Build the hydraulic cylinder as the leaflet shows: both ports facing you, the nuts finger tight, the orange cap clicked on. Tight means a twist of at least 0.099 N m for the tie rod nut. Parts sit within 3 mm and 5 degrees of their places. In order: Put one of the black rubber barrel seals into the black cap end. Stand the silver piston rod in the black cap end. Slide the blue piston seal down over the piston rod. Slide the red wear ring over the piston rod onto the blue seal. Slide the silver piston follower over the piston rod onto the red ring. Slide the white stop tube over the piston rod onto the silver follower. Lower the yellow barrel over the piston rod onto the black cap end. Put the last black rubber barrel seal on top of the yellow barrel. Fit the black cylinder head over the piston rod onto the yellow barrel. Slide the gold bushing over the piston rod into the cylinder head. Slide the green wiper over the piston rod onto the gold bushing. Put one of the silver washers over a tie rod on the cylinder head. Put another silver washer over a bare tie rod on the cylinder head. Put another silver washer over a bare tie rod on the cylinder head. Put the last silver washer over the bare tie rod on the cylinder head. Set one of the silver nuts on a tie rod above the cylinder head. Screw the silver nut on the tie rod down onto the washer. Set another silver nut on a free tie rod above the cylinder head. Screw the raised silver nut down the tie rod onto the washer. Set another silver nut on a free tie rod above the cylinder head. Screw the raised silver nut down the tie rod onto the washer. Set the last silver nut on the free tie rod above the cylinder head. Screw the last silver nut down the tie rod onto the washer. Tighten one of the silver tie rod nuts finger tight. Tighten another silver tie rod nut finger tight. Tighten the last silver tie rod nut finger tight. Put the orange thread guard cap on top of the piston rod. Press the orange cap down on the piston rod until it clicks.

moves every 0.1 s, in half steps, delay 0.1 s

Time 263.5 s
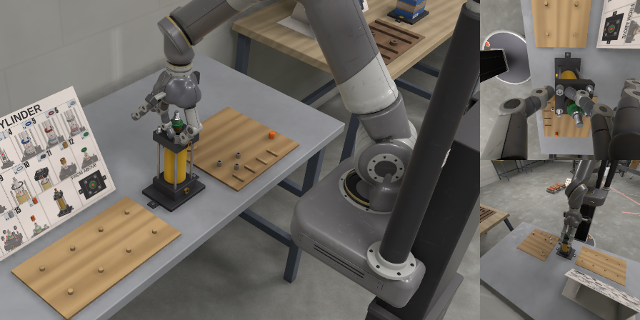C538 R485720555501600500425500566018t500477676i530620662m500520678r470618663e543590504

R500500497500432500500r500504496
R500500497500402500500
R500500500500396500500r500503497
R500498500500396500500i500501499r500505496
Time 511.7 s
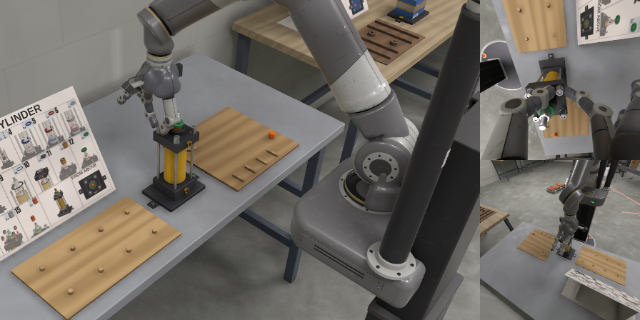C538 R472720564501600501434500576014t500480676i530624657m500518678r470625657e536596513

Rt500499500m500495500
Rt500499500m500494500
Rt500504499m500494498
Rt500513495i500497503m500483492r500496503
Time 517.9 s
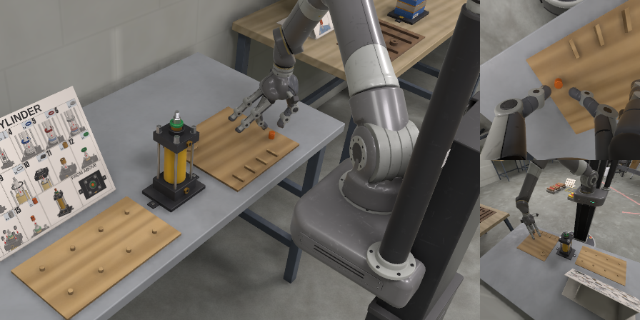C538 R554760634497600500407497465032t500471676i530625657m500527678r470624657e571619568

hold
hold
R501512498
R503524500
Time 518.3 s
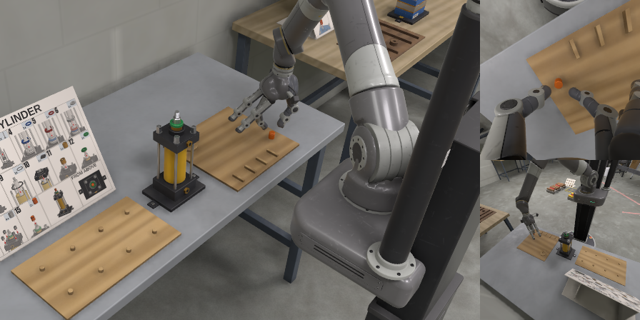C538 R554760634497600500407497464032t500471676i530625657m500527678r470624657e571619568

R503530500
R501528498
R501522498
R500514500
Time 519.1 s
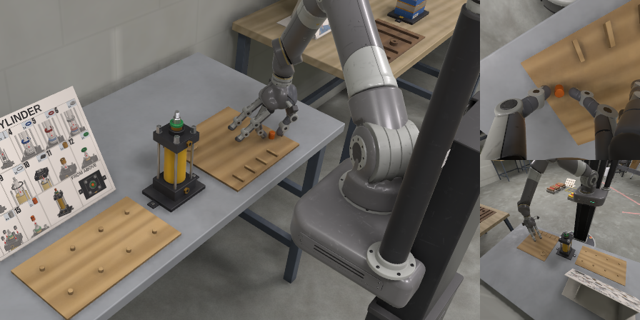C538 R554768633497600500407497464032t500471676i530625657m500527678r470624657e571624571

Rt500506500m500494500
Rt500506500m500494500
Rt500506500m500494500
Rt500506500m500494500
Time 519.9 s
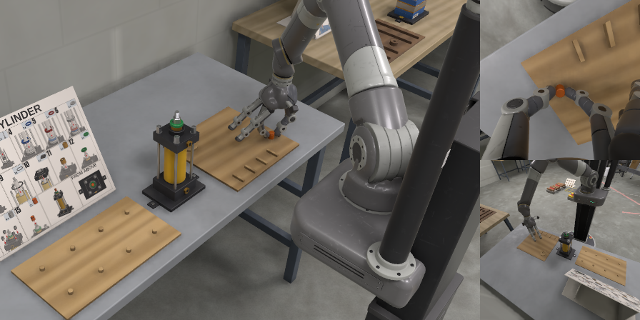C538 R554768633497600500407497464015t500480677i530625657m500519679r470624657e571624571

Rt500519491i500493506m500471485r500492506
Ri500492506m500472486r500492506
Ri500492506m500471486r500492506
Ri500492506r500492505
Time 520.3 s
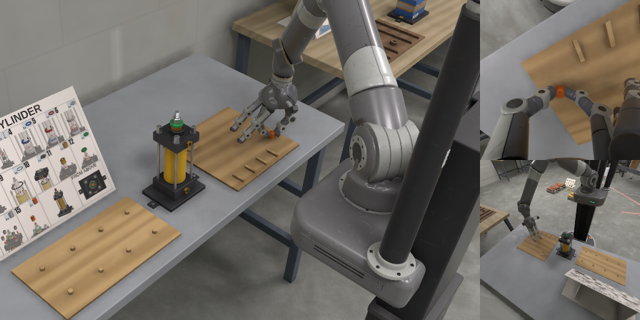C538 R554768633497600500407497464012t500482675i530616664m500517678r470616663e571624571

Ri500492505r500492505
Ri500492505r500492505
R500498500i500492505r500493504
R500482500i500492505r500493504
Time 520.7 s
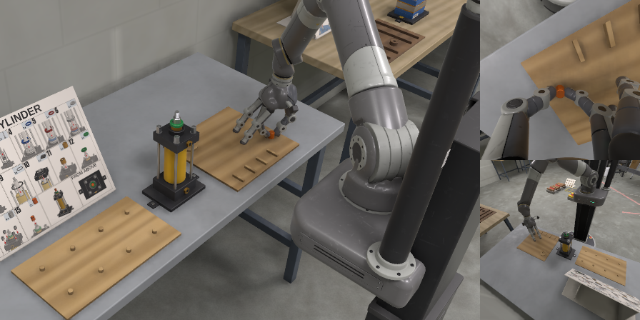C538 R554768633497600500407497464012t500482675i530606671m500517678r470607670e571624571

R500462500r500494504
R500438500r500495503
R498422496i500499500r500494503
R483416483500496500500r500494503
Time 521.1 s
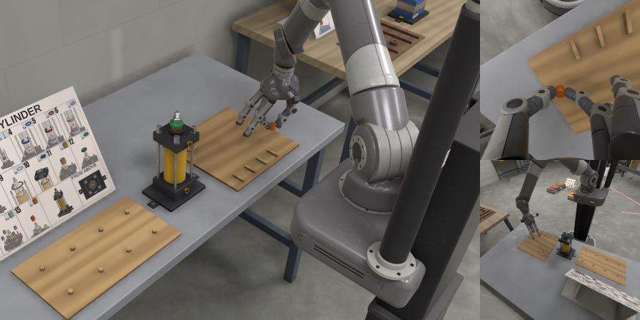C538 R554758633497600500407497464012t500482675i530599675m500517678r470599674e572619568

R465418467498494499500
R450426454498490499500i500497501
R442438445498488499500
R438446440498488499500
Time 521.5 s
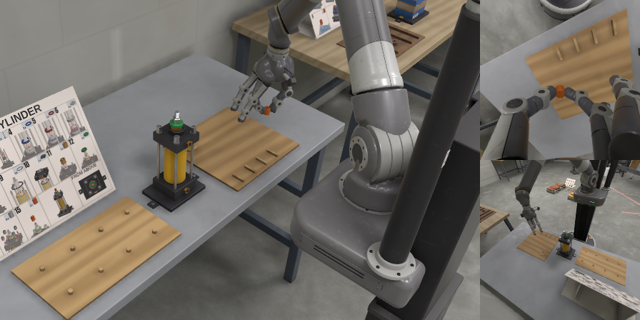C538 R546740625497600500409497458012t500482675i530597675m500517678r470594676e571606557

R437448438498486499500i500498501
R435452437498486499500
R435454437499486502500
R435454437499486502500
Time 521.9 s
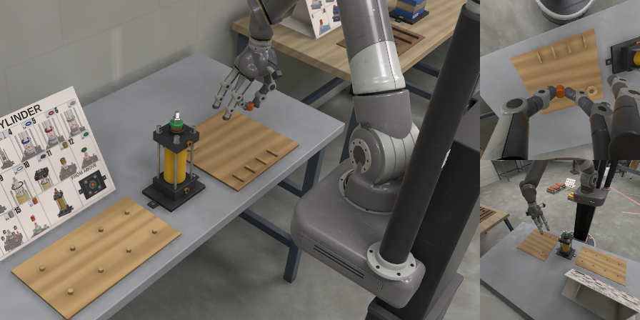C538 R531729611497600500414497449012t500482675i530595676m500517678r470594676e567597545

R435452437498486499500
R435452437498486499500
R435454437498486499500e486478453
R435452437498486499500
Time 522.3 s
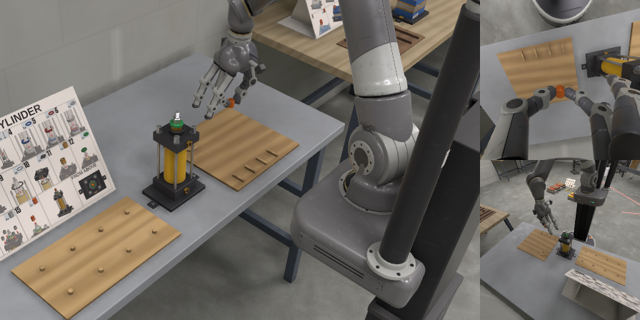C538 R517718597497600500420498440012t500482675i530595676m500517678r470594676e565591535

R435450437499486502500
R435450437499488502500
R435452437498488499500
R432452438498486499500
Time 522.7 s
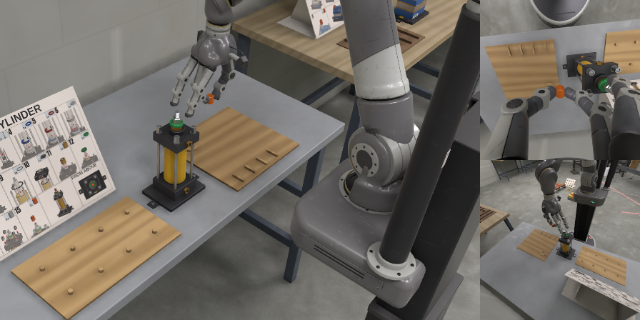C538 R503707583497600499427497432012t500482675i530595676m500517678r470594676e564587525

R432454438500486500500
R437466438499486502500
R441486442497488500500
R459510465500492500500
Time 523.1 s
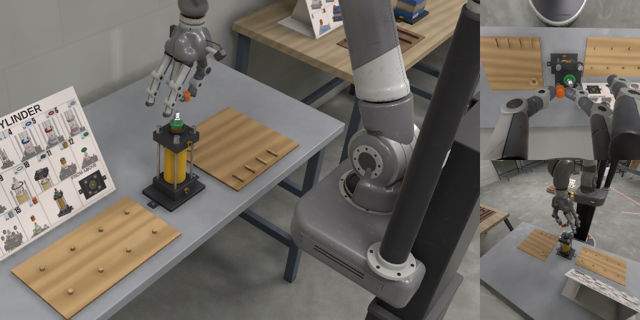C538 R488698569497600499435497424012t500482675i530595676m500517678r470594676e562585519

R481526485500496500500
R498522496
R500508500
R500502500
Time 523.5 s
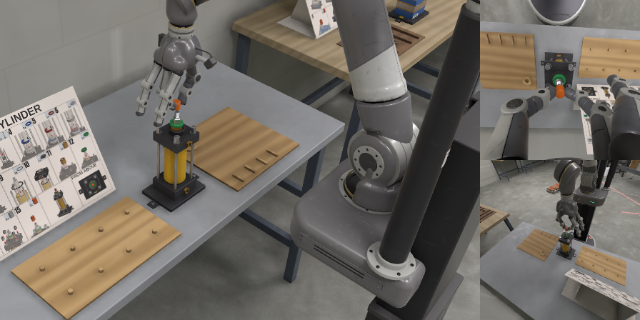C538 R484702565498600498437497422012t500482675i530595676m500517678r470594676e558586520

hold
hold
hold
hold
R503504500
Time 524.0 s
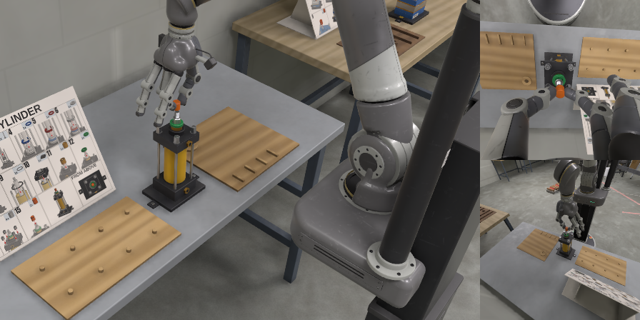C538 R484702565497600498437497422012t500482675i530595676m500517678r470594676e558586520

R506508499500500503500
R506508499
R504508501502500501500
R502510501
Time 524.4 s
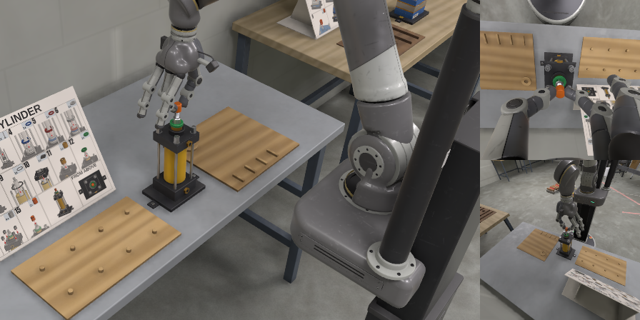C538 R485704565496600499437497422012t500482675i530595676m500517678r470594676e559586520

R500510500
R500512500t500516493m500475488
R500514500
R500510500
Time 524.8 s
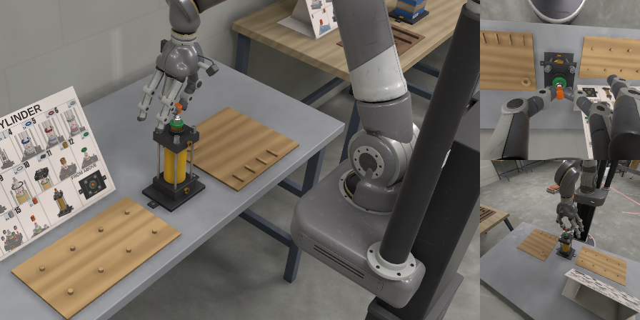C538 R485707565496600499437497422005t500484674i530595676m500513676r470594676e558587520

hold
hold
hold
Rt500512495m500481491
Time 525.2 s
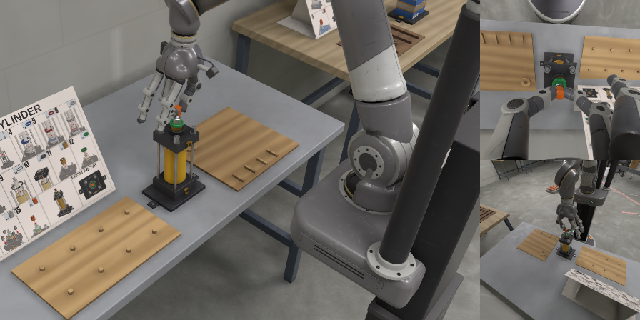C538 R485707565496600499437497422006t500484674i530595676m500513677r470594676e558587520

Rt500504498m500493497
Rt500497500i500504498m500503500r500504498
Rt500492500i500511494m500507500r500511494
Rt500491501i500517491m500509500r500519489
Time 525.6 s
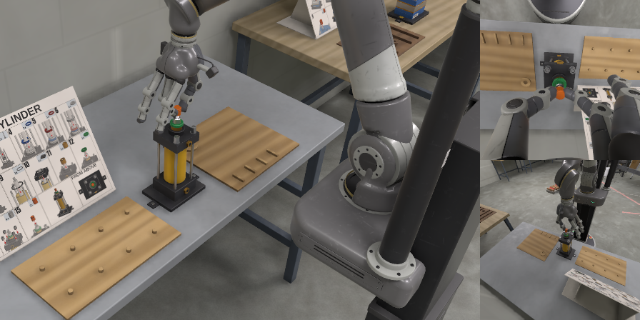C538 R485707565496600499437497422010t500482674i530597675m500516677r470596675e558587520

Ri500516490m500507501r500520488
Rt500496501i500516489r500517489
Ri500512490r500511492
Ri500509493r500506495
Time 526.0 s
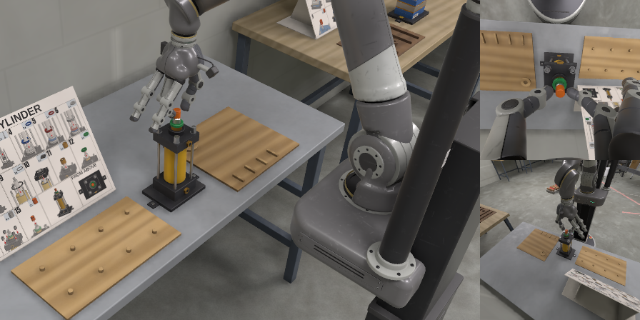C538 R485707565496600499437497422025t500475675i530618663m500523678r470620661e558587520

Ri500505496r500503497
hold
R497492500498500499500r500503497
R494482501t500502500m500498500r500503497
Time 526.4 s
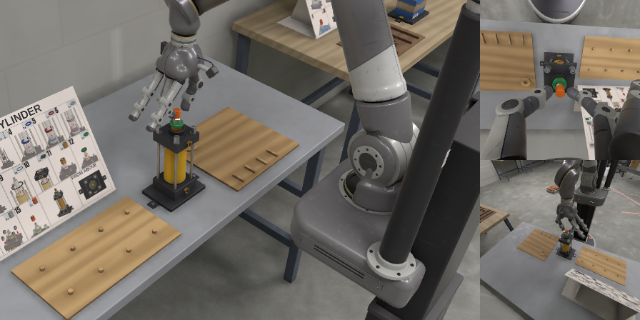C538 R485707565496600499437497422025t500475675i530624657m500523678r470621660e558587520

R496480502500500497500t500504499i500499501m500493498r500503498
R499484502t500501500i500500499m500498500r500503497
R500490500t500505498i500499501m500491497r500501499
Rt500500501i500502498m500502501r500502498
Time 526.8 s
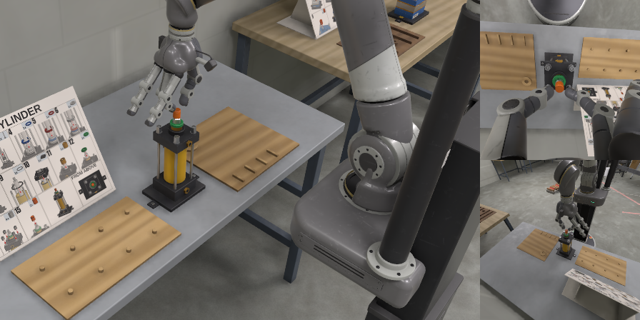C538 R484703566498600499437497422019t500477675i530623659m500520677r470623658e558587520

Rt500499501
Rt500501501i500502498m500500502
Rt500504501m500497501
Rm500495500
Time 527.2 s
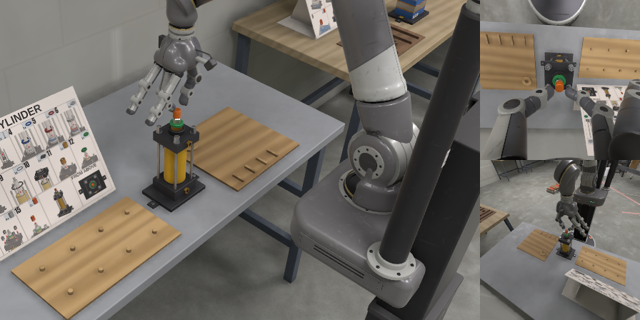C538 R484703565498600499437497422018t500478676i530623659m500519678r470624657e558587520

Rt500505500m500495500
Rt500502499m500496499
Rt500508497i500501499m500488495r500496504
Rt500503499i500503497m500495498r500500501
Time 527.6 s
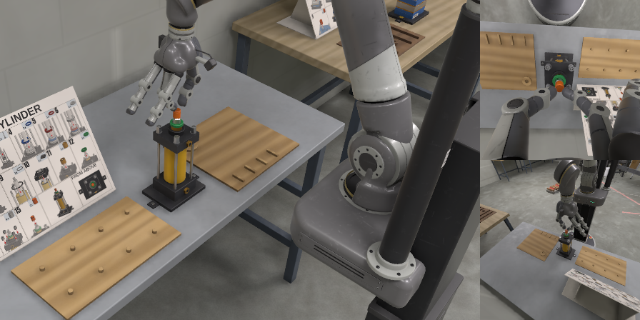C538 R484703565498600499437497422007t500482676i530622660m500513678r470624657e558587520

R500502500t500508497i500500499m500490496r500495504
R500504500t500499501i500504496m500506503r500502498
R500508500
R500510500i500508493r500505496
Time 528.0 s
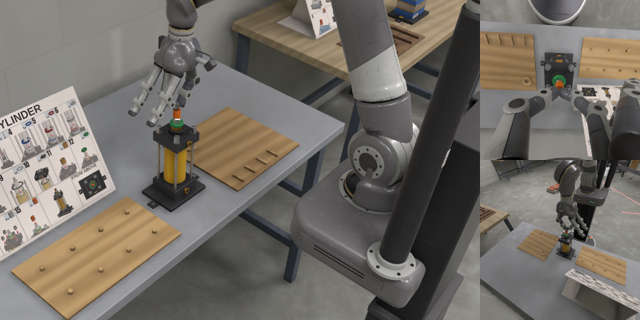C538 R484704565498600499437497422000t500486675i530619662m500509676r470620661e558587520

R502510501i500505496r500505496
R502506501t500499501i500505496r500503497
R500506500i500501499
R500510500r500502498
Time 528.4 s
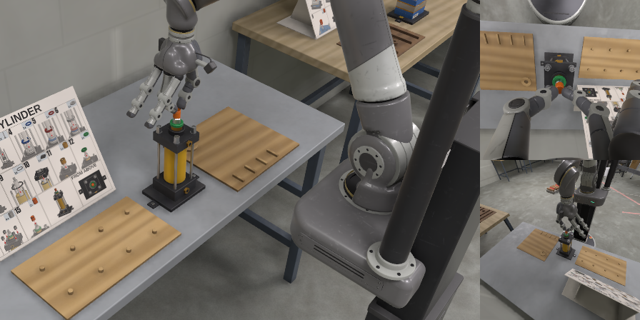C538 R484705566497600499437497422005t500485675i530625657m500513678r470623658e557587521

R502512501i500501499
R502512501
Rm500501501
hold
hold
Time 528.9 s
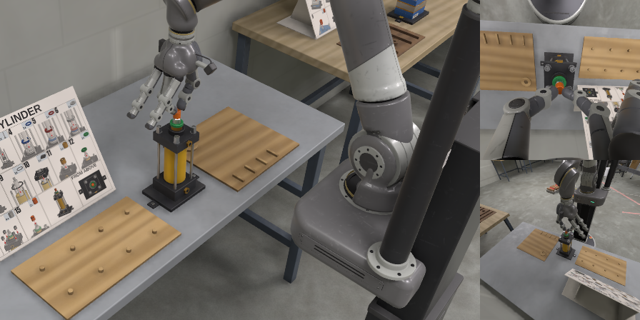C538 R484706566497600499437497423006t500485676i530623658m500514678r470623659e557587521

R500496500t500495501m500504501
R500484500t500493501m500506501
R501468498500500503500t500491500m500508500
R504458498505500507500t500497500m500503500
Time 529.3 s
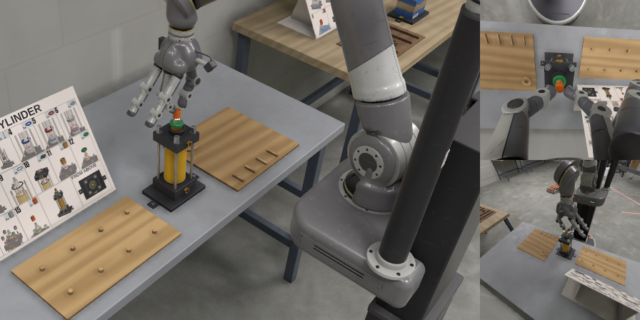C538 R484703566497600499437497422015t500480676i530623658m500518679r470623659e558587520

R508460496511500514500t500494499m500506499
R509466492518500522500t500497500m500503500
R510472490523500526500t500493500m500507500
R510476490523500529500t500496500m500503500
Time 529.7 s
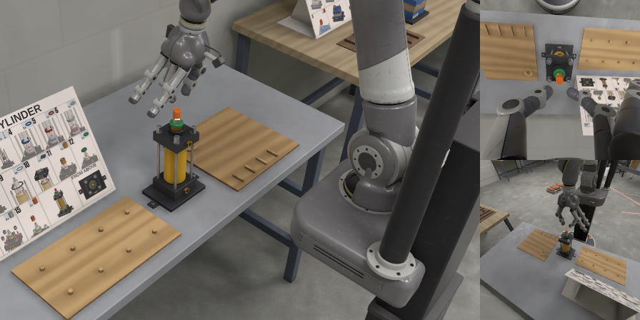C538 R485695565484598509437497422025t500475676i530623658m500524678r470623659e567581512

R509480492521498528500t500492500m500508500
R509480495523498526500t500497500m500503500
R509482495521500525500t500492500m500508500
R509484492518500522500
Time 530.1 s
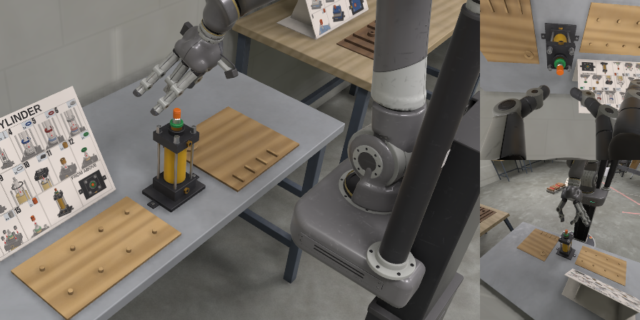C538 R487690564464590526438498421038t500468676i530623658m500530678r470623659e579577500

R507490495511500514500
R501496498
hold
R500500500500500500500
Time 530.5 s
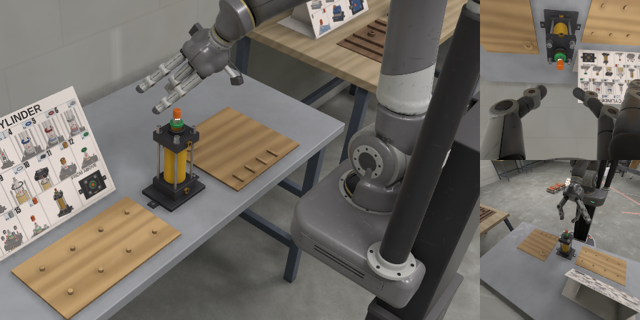C538 R487688563457584532438498421049t500463676i530623658m500535678r470623659e585576494

hold
hold
hold
hold
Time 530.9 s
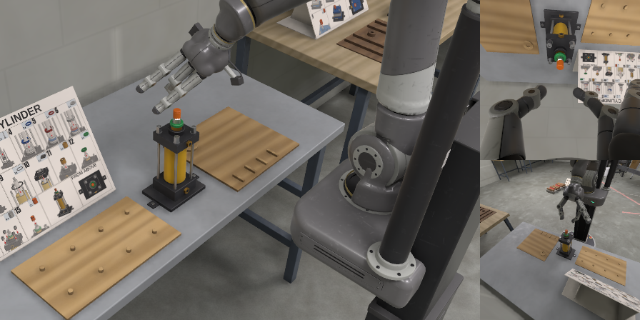C538 R487688563457584532438498421049t500463676i530623658m500535678r470623659e585576493

hold
R500500500
hold
hold
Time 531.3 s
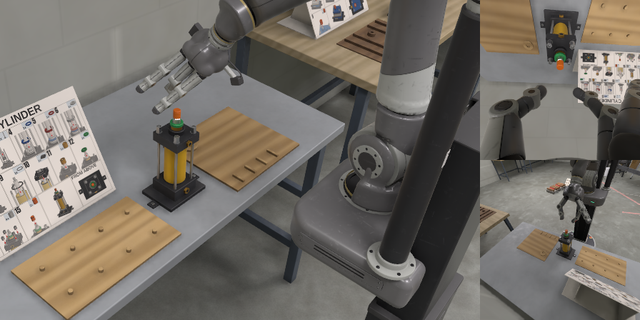C538 R487688563457584532438498421049t500463676i530623658m500535678r470623659e585576493

hold
hold
hold
hold
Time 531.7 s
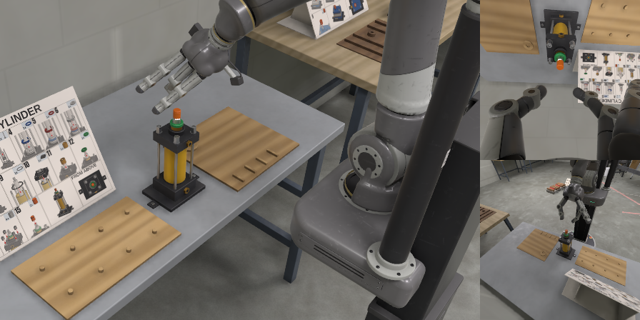C538 R487688563457584532438498421049t500463676i530623658m500535678r470623659e585576493

done
